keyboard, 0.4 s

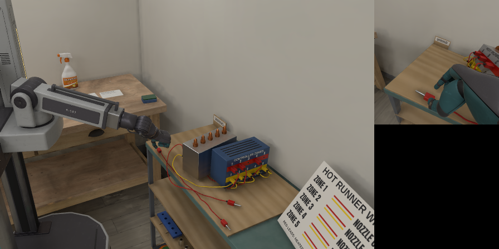R -121 985 1570, -15 94 31, 90 -1 44, 10, tips 15 27 122, 15 68 123, 6 36 87, -8 31 78, -18 33 70. Base. Camera 1884, 1 48 88, 100 -1 0

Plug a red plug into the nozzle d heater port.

> a2 f2
